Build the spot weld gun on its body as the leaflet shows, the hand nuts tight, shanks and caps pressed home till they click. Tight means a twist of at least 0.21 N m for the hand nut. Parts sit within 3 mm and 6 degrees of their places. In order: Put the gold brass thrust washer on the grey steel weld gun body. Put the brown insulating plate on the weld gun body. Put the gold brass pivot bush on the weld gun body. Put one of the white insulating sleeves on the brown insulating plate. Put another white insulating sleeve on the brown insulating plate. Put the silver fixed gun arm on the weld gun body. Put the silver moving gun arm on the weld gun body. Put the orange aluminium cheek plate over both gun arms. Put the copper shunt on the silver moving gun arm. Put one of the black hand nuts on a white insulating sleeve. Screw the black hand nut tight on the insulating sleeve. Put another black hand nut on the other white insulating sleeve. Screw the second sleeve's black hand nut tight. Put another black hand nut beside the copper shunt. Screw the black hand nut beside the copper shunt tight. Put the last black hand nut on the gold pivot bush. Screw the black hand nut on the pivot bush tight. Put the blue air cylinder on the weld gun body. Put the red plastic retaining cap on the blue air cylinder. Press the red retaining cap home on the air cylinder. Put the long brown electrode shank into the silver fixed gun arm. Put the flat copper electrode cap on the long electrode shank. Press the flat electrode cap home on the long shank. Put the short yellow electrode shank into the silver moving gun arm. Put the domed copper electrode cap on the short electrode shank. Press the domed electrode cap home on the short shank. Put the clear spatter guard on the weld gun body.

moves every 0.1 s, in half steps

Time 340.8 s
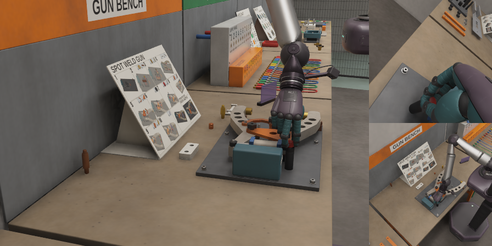C518 R570595505501600499467499405000t521542622i523548623m500557623r490543556l478542551e564479592

R499510502t495522489i497492496m504482491
Rt497524488m503486495
hold
Rt499528486m497484494
Rt499529486i499493497m499485494
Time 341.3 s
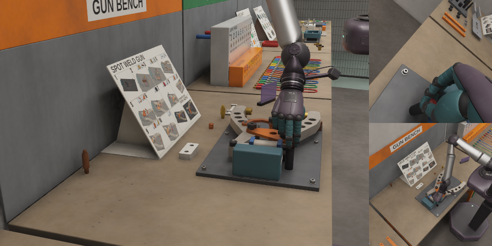C518 R570595505501600499468499405000t520539623i521546622m506558623r490543556l478542551e564479592

hold
Rm500485494
R499498506
R501488507
hold
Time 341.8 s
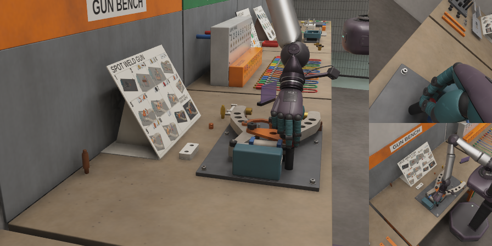C518 R570594505501600499468499405000t522542623i524547623m507559625r490543556l478542551e564478592

R500490504t496526487i496491496m498481492
Rm497480490
hold
Ri497488494m494478489
Rt498527486i497487494m494479490
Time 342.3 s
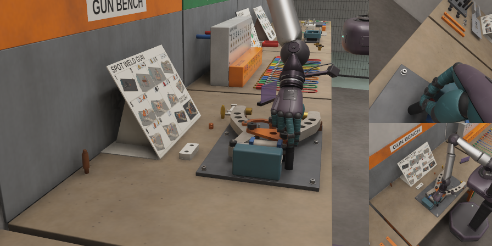C518 R570593505501600499467499405000t522543623i524549624m510560626r490543556l478542551e565477592

Rt497525488i496488495m495481491
R499492506t497520491i494492496m500485493
R499484506t496516493i494491496m501487494
R502478505t495515494m499488494
R502476505t495513494i496490496
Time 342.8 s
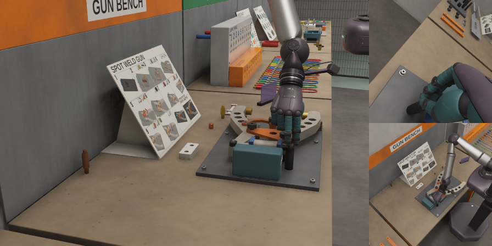C518 R569591505501600499467499406000t522543623i525552626m506557626r490543556l478542551e565475592

Rt496513494m499490495
R502490501t499508497i497492497m500499500
Rt499509497i497491497
hold
hold
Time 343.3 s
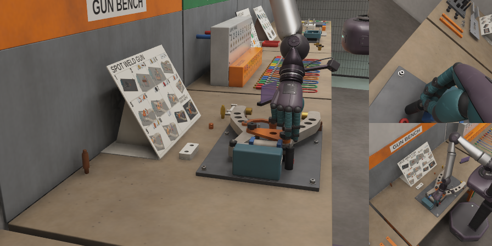C518 R569590506501600499467499406000t517545623i524552626m506549622r490543556l478542551e566472591

hold
R503500499
R503502499503500499500t499502500i499494498m500502502r499501499l499501499
Rt498499500i499496498m500503502r499500501l500500501
Rt498499500i499496499r500499502l501499502
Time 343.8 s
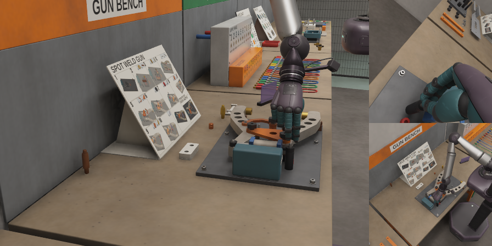C518 R569590505501600500467500406000t517543624i524552626m506550624r490543555l478542550e566472590

Ri499497499m500501501r500499504l501498503
Rr500499503l501499503
R504490502t500502499i499497498r500499502
R504474502500502500500i499497499r500499501
R506464501498510499500r500500501
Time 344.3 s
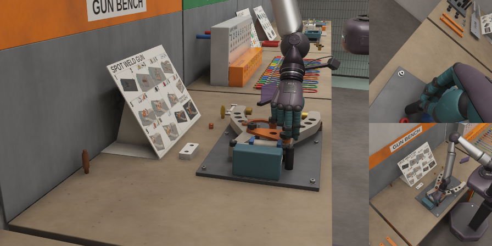C518 R569589505501600500467501406000t516542623i524551625m506551625r490541560l479541554e566470589

R508468501499520497500
R511476500497530497500
R513486501497538497500
R514490502497540497500
R514494502497540497500t500503500e492530514
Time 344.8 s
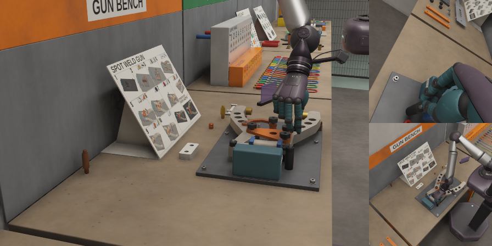C518 R571584505504600498447500415000t516542623i524551626m506551625r490542560l479541554e567469591

R513494501497532497500
R508496501
hold
R502498501500504500500
hold
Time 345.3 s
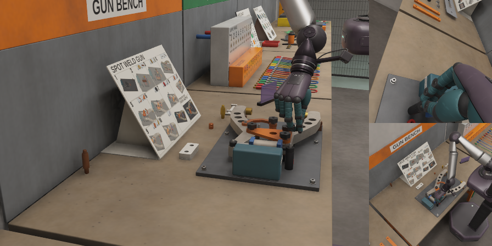C518 R572584505505600496437500422000t516542624i524551626m506551625r490542560l479541554e566472593

hold
hold
Rt500501500i499500500m500499499
Rt499490502i501513503m500495495r500500501l501500501
Rt500475504i500529504m499487475r500500502
Rt499462502i495545500m500490460l500500502
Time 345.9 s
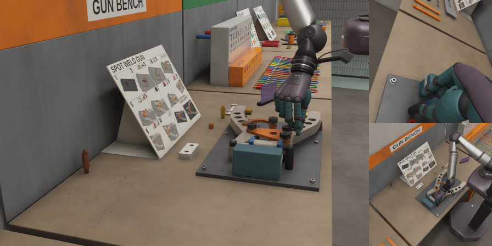C518 R572584505505600497437500422014t515526627i524571629m505541608r490542561l479541555e566472593

Rt500459498i493536497m500497461r500500502
Rt500468495i495523496m501504475r500500502l500500502
Ri495514496m501504490r500500502l500500502
Rm501502496r500500502
Rl500499501
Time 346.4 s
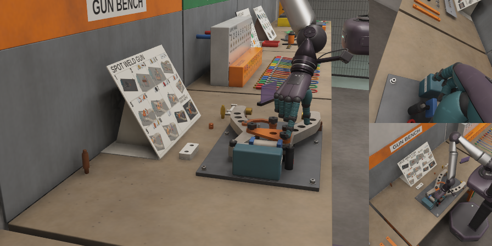C518 R572584505505600497437500422069t515489623i516603625m506543575r490542564l478540558e566472593

R504492502500502500500t500506502i499496501r500499502l501499502
R504476502500506500500t500510502i500492502m500500499r500499501l501499501
R504462502498516499500t500507501i500496501r500499501
R505466502497528497500t500503501i500498501
R505476502497538497500t500507501i500493501m500500498r500500498l500500499
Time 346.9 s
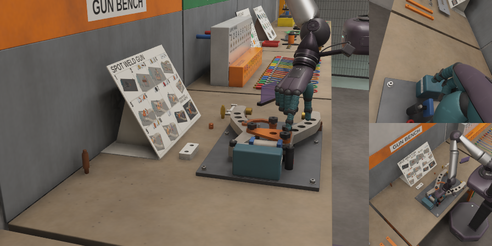C518 R572579505506600495430500429060t515496625i515599626m506543574r490540566l479539559e567469592

R505490502498544495500t500501500i500498500m500500501r500499500l500500501e492522494
R506498501496548494500t500506500i500495501m500500499r500500499l500500499e487532490
R505502502496548494500t500509500i500492501m500500497r500500497l500500497
R505504502495548496500t500496499i500503499m500500501r500500501l500500501
R505504502497548497500r500500502l500500502
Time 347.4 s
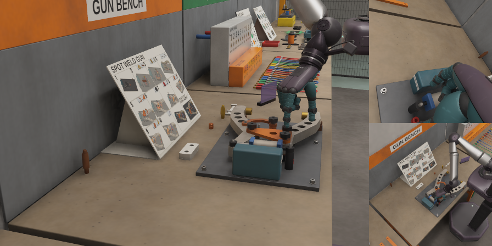C518 R573579505507599490411502455051t515502625i515592627m506543573r490540564l479539558e565473591

R505504502497550497500r500500502l500500502e485538474
R505504502498550495500r500500501
R505504502496550494500t500499500
R506504501498548495500
R505504502497548497500
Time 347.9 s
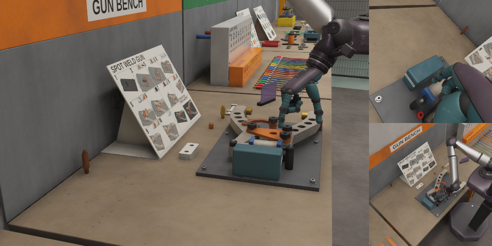C518 R573580505507599486401505488060t515496625i515598625m506543574r490540566l479539560e563480585

R506504501497548497500e491536472
R507506503495548496500
R505504502496548494500
R505504502496548494500
R505504502498548495500
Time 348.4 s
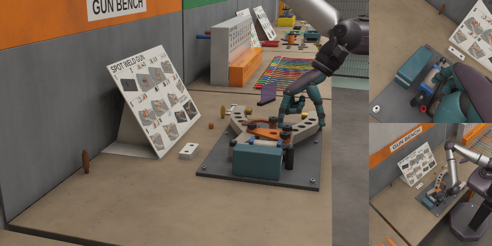C518 R574581505505598481403509521060t515496625i515598625m506543574r490540566l479539560e562487581

R508504501498548495500
R508504501498548495500e497534472
R508504501498550495500e495538481
R506504501495550496500
R505508502495548496500
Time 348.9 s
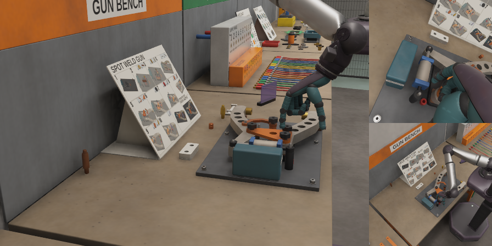C518 R575582505502598478414513549060t515496625i515598625m506543574r490540566l479539560e561493576

R505512502495548496500
R505522502498544495500
R506536501499534497500
R504540500499524497500
R504530502
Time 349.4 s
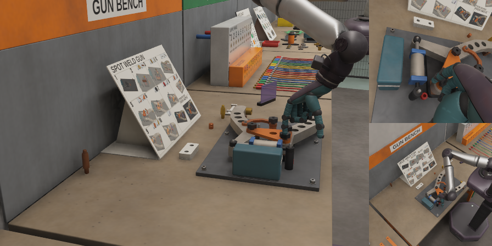C518 R575588505499597476432517572060t515496625i515598625m506543574r490540566l479539560e561500572

hold
hold
hold
hold
R502512501
R499526502e502520496
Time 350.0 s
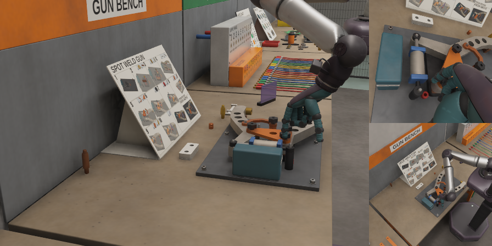C518 R575589505498597476433517572060t515496625i515598625m506543574r490540566l479539560e561502572

R501542503e502530495
R502552501e502536495
R504558502
R504558502
R501550503
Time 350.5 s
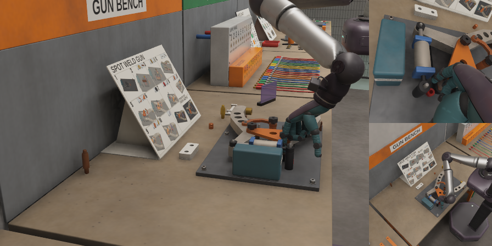C518 R575601505499597476433517572060t515496625i515598625m506543574r490540566l479539560e561509570

R502540501
R502532501
R504526500
R512518499
R517510497
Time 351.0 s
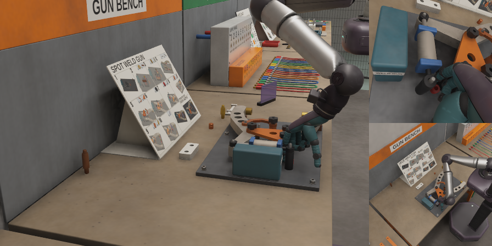C518 R576607505498597476433517572060t515496625i515598625m506543574r490540566l479539560e562512569

R522502494
R525500493
R527498492
R527500492
R527500492
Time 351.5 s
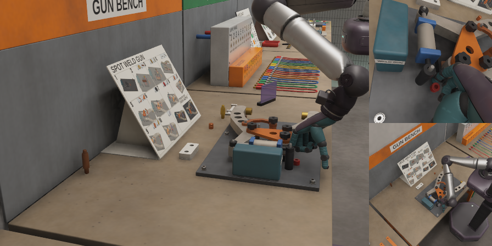C518 R580607503498597476433517572060t515496625i515598625m506543574r490540566l479539560e563514566

R525500493
R519498495
R512498499
hold
hold
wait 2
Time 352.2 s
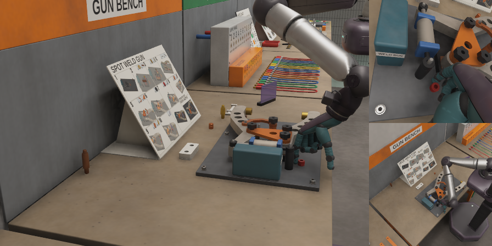C518 R583607503498597476433517572060t515496625i515598625m506543574r490540566l479539560e563515564

R502490501e499502506
R499480502
R499472502
R499470502
R501476503
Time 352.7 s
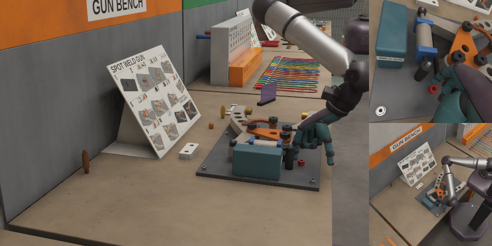C518 R582604503498597476433517572060t515496625i515598625m506543574r490540566l479539560e563513565

hold
hold
hold
hold
R503498503499512508500t500505500i500494500
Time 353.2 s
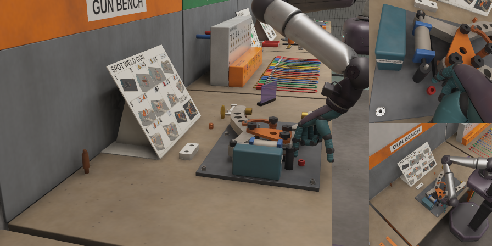C518 R582602503498597476433517573059t515496625i515597625m506543574r490540566l479539560e563512565

R503498508498524519500t500511500i500488500
R502500510499534528500t500511500i500488500
R504500511498538530500t500510500i500488500e513516451
R503500512499540532500t500510500i500488500e514496434
R503500512499540532500t500510500i500488500e516474420
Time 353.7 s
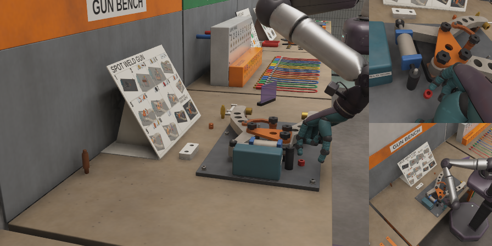C518 R582602505475594478450507586034t515512625i515578626m506543575r490540566l479539560e564515558

R501500512499540532500t500509500i500493500e518462414
R502500510499540532500t500509500i500495500e524460410
R502498510499540532500t500500499i500497500e531466409
R502500510499542532500t500504499i500490499m500500498r500501498l500500499e534466412
R500500509497542531500t500501500i500498500m500501500r500501500l501500500e541470413
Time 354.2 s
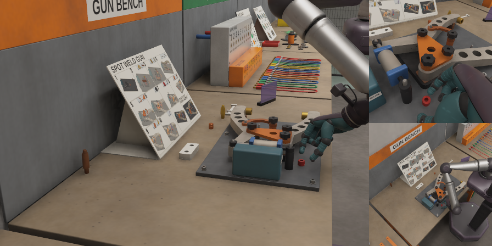C518 R581602507450586488475500597020t515520624i515568625m506543573r490540565l478539559e569507541

R500500509497542531500t500508499i500495499m500500499r500500499l500500499e537478427
R500500509497540531500t500502500i500504500m500500501r500500501l500500501e539486432
R500500509499540532500e537500442
R500500509499540532500e538500444
R500502509498536530500e534502452
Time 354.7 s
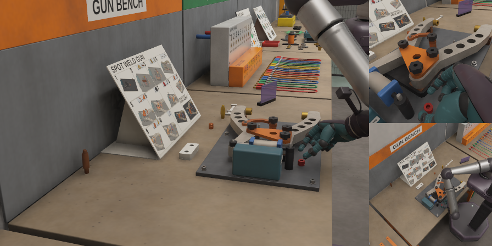C518 R579602509431572503504499600019t515523624i515570625m507543574r490540566l478539560e577505527

R499500506499526522500e527500464
R501500503
hold
hold
hold
R501512503
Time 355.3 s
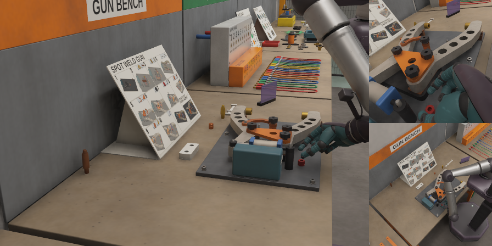C518 R579602510427567509512500599019t515523624i515571625m507543574r490541566l478539560e580505523

R501524503497500501500
R501532503
R501532503
R501528503500500500500
R502526501
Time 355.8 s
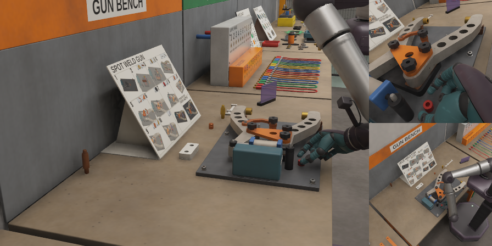C518 R579608510426567509513501599019t515523624i515571625m507543574r490541566l478539560e581509522

R502518501
hold
hold
hold
Rt500503500i500497500l501500499
Rt500507499i501493499m500500497r500500497l501500497
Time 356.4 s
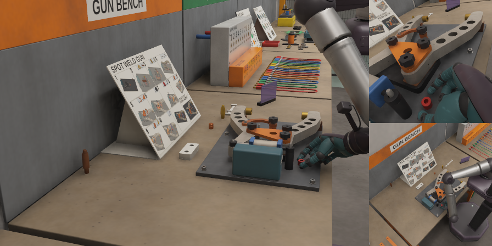C518 R579610510426567509512500599019t516523624i516570625m507543574r490541566l479539560e582511522

Rt500508499i501492499
Rt499508499i500493499m500500497r500500497
Rt499504499m500500497r500500497l500500498
Rt500504499i500497499m500500497r500500497l500500498
Rt499500500i500501500m500500497r500500497l500500498
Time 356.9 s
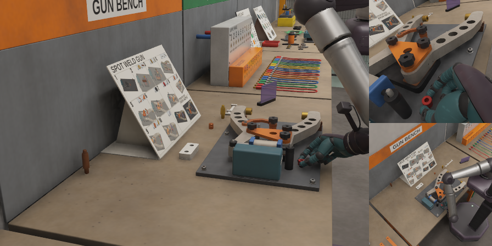C518 R579610510426567509512500599006t516532623i516562624m507543569r490540561l479539556e582511522

Ri499500500m500500497r500501498l500501498
hold
Rt499501500i500499500m500501499
Ri500498500
Rt500502500
Ri500497500
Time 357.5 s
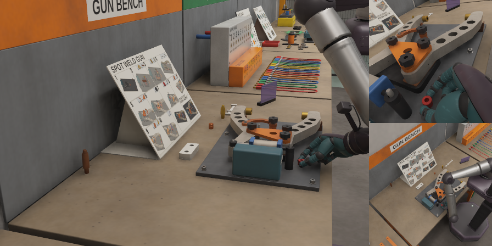C518 R579610510426567509512500599007t516532623i516563625m507544566r490541559l479540554e582511522

Rt500503499
Rt500504499i501495499m500500499r499501499l500500499
Rt500505499i501494498m500500498r499501498l500501498
Rt500506499i501493498
Rt500502500i500498499r500501498
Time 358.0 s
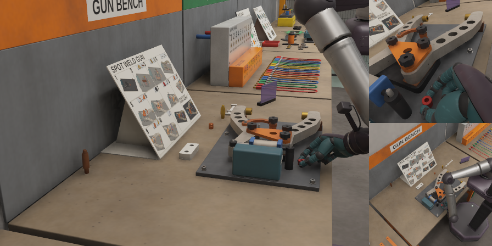C518 R579610510426567509512500599005t516533623i516562625m507544565r490542558l478541552e582511522

R501496503r500501500
R502474501t499501500m500500501r500500501l501500501
R506448501503498499500t499503499i500497499
R519436495509490495500t500503499l500499501e507444484
R535440489517482492500i500497500m500500501e527448464
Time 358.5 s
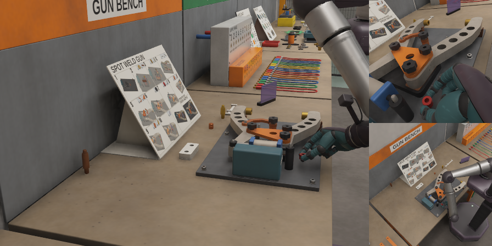C518 R579606510427568509512500599006t515532624i515562624m507544565r490542558l479541553e581506522

R553460484525474489500e545458448
R562476479529470484500e565470432
R564490478531466483500i501496499e568484434
R559494476534466482500t501504500i501495499e571488437
R546498475534464482500t501503500i501496499e568490445
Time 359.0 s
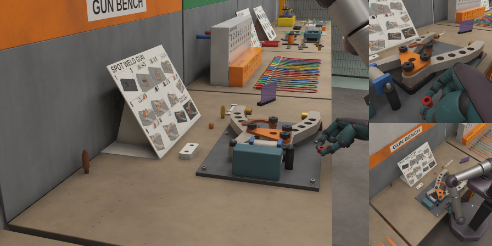C518 R591599506433573507489480597006t515532624i516562625m507544566r490542559l478540553e592499510

R530498472534464482500i500496499e556492457
R511500470534464482500t500505499
R492500468534464482500
R473500466533464484500
R459500464531464483500
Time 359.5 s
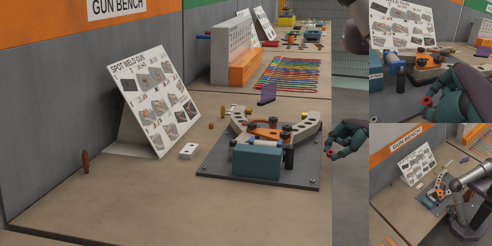C518 R593600499440579510462461584005t516533624i515562625m507544566r490542559l478540553e600498504

R446500463531464483500
R441500461532464481500
R436502461534464482500
R436502461534464482500
R435502460534464482500i501494499
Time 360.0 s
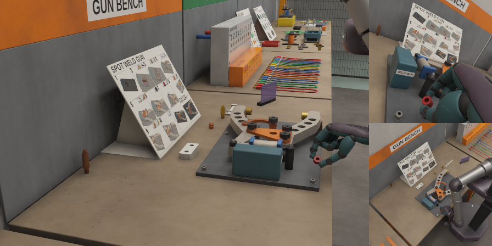C518 R583600492447583514440451564005t516533624i515562625m507544566r490542559l478540553e600497504

R435502460534464482500
R435502460531464483500i501495499
R435502460531464483500t501506498i501494498
R436502461531462483500t501507498i501493498m500500499r500500499
R436502461534462482500t501508498i501492498m500500498l501501499
